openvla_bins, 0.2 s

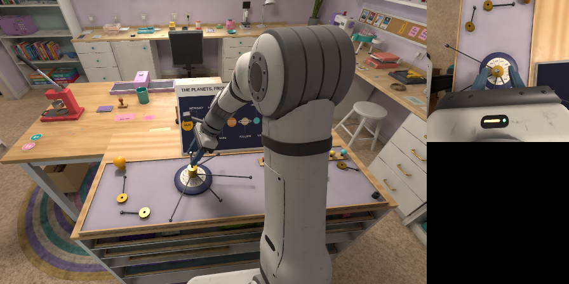R -74 51 717, -48 73 49, -26 -65 71, 47. Base. Camera 658, 0 -74 -67

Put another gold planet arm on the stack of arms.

129 106 108 128 128 128 108 128 128 128
